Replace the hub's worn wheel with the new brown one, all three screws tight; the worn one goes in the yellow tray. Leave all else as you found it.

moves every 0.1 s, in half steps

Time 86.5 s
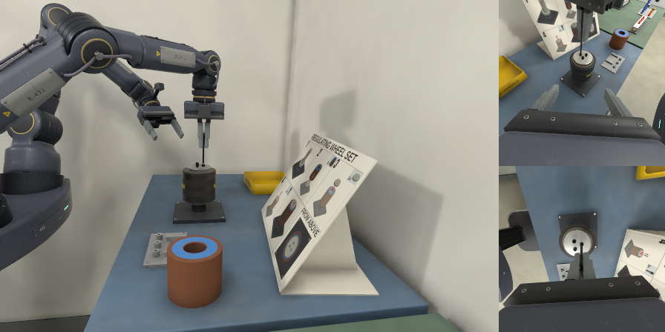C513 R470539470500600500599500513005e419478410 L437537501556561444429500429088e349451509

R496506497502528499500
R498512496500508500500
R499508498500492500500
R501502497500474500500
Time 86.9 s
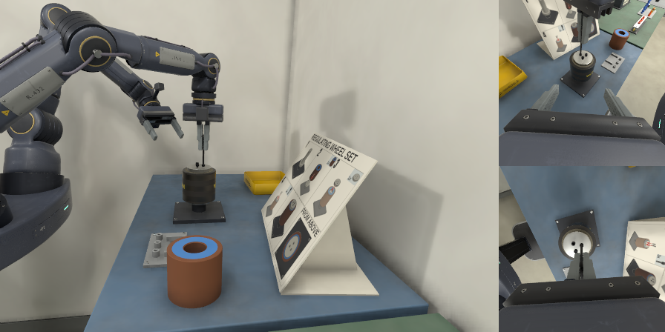C513 R469540470500600500600500503005e419478410 L437537501556561444429500429088e349451509

R501500497499438498500
R504500498499404498500
R504500500500386500500
R504500500501384502500
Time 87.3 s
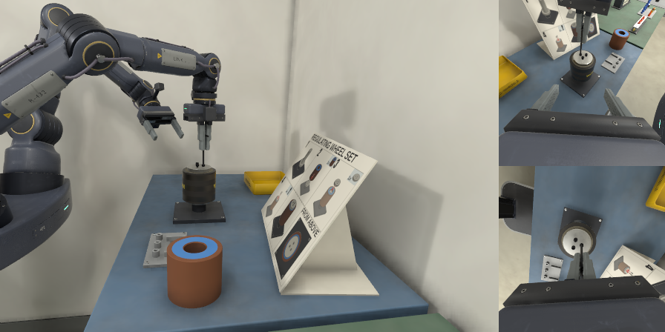C513 R470540471500600500585500553005e421480409 L437537501556561444429500429088e349451509

R504500503500384500500e517522498
R502500504499386498500
R499500503500382500500
R497500504500384500500
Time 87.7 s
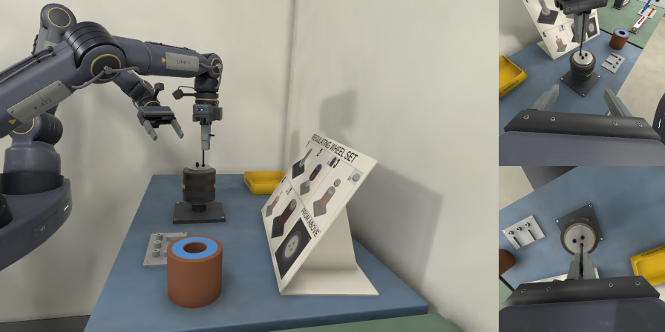C513 R471540472500600500513500599005e424483409 L437537501556561444429500429088e349451509

R497500504500386500500
R495500503500382500500
R494500501500384500500e513514495
R494500501500386500500
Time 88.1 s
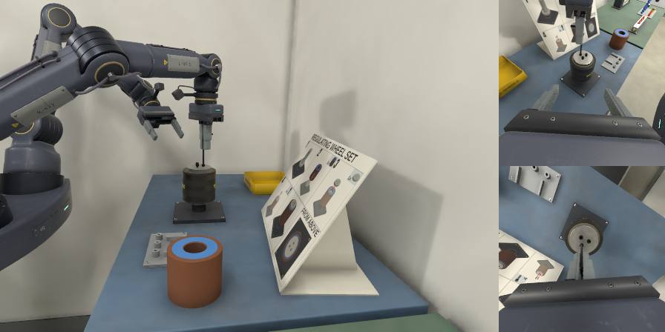C513 R470540473500600500424500565005e426486409 L437537501556561444429500429088e349451509

R493500499500386500500
R492500498500386500500
R491500496500384500500
R493500495500382500500
